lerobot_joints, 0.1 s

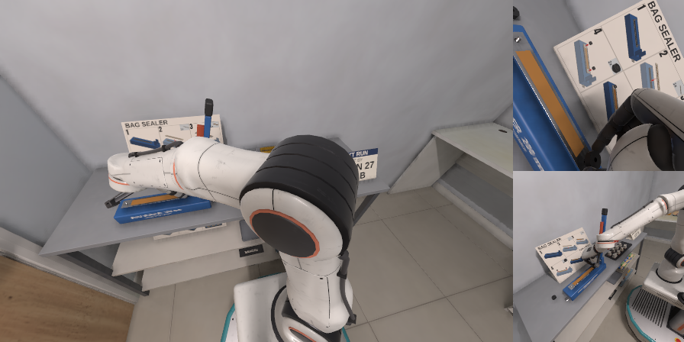R joints -50 9 107 -63 59 38, 516 341 893, 9 -33 -94, 96 27 0, 11, tips 21 42 177, 22 87 177, 9 62 98, -14 57 88, -30 57 79. Torso joints 355. Base. Camera 21 141 1426, 71 -15 -69, -20 -98 0
{"j1.pos": -50.1, "j2.pos": 9.1, "j3.pos": 106.5, "j4.pos": -62.9, "j5.pos": 59.4, "j6.pos": 38.1, "grip.pos": 8, "thumb_x.pos": 21.1, "thumb_y.pos": 42.4, "thumb_z.pos": 176.7, "index_x.pos": 22.0, "index_y.pos": 86.6, "index_z.pos": 177.4, "middle_x.pos": 9.4, "middle_y.pos": 61.9, "middle_z.pos": 97.7, "ring_x.pos": -13.9, "ring_y.pos": 57.2, "ring_z.pos": 87.5, "little_x.pos": -29.8, "little_y.pos": 57.4, "little_z.pos": 78.7, "t1.pos": 354.9, "forward.pos": 0.0, "left.pos": 0.0, "turn_left.pos": 0.0}

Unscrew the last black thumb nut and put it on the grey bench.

{"j1.pos": -49.4, "j2.pos": 7.4, "j3.pos": 108.3, "j4.pos": -61.1, "j5.pos": 55.1, "j6.pos": 35.4, "grip.pos": 0, "thumb_x.pos": 22.1, "thumb_y.pos": 55.2, "thumb_z.pos": 173.7, "index_x.pos": 23.0, "index_y.pos": 76.8, "index_z.pos": 174.7, "middle_x.pos": 9.3, "middle_y.pos": 61.9, "middle_z.pos": 93.9, "ring_x.pos": -13.8, "ring_y.pos": 58.2, "ring_z.pos": 83.6, "little_x.pos": -29.8, "little_y.pos": 57.8, "little_z.pos": 75.7, "t1.pos": 354.9, "forward.pos": 0.0, "left.pos": 0.0, "turn_left.pos": 0.0}
